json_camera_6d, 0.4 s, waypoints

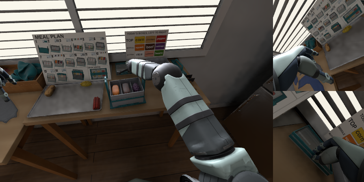R -56 -141 807, -6 44 89, -17 -89 43, 3, tips 13 30 104, 20 43 105, 5 48 106, -8 34 55. L -442 -5 398, -1 70 71, 43 64 -63, 54, tips 12 6 104, 13 -83 106, 5 -36 62, -8 -34 55. Base. Head -20 46. Camera 514, 0 -70 -72
{"right": {"position": [-0.056, -0.141, 0.807], "rotation": [-0.984, 0.123, -0.126, -0.166, -0.888, 0.428], "gripper": 0.003, "thumb": [0.013, 0.030, 0.104], "index": [0.020, 0.043, 0.105], "middle": [0.005, 0.048, 0.106], "ring": [-0.008, 0.034, 0.055]}, "left": {"position": [-0.442, -0.005, 0.398], "rotation": [0.905, -0.299, 0.303, 0.426, 0.645, -0.635], "gripper": 0.054, "thumb": [0.012, 0.006, 0.104], "index": [0.013, -0.083, 0.106], "middle": [0.005, -0.036, 0.062], "ring": [-0.008, -0.034, 0.055]}, "base": [0.000, 0.000, 0.000], "head": [-0.341, 0.799]}

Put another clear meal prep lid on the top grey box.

{"right": {"position": [-0.056, -0.145, 0.802], "rotation": [-0.984, 0.122, -0.126, -0.165, -0.885, 0.435], "gripper": 0.000, "thumb": [0.015, 0.046, 0.099], "index": [0.018, 0.035, 0.101], "middle": [0.005, 0.041, 0.103], "ring": [-0.008, 0.034, 0.051]}, "left": {"position": [-0.442, -0.005, 0.398], "rotation": [0.905, -0.299, 0.303, 0.426, 0.645, -0.635], "gripper": 0.054, "thumb": [0.012, 0.006, 0.105], "index": [0.012, -0.085, 0.105], "middle": [0.005, -0.037, 0.062], "ring": [-0.008, -0.034, 0.055]}, "base": [0.000, 0.000, 0.000], "head": [-0.340, 0.799]}
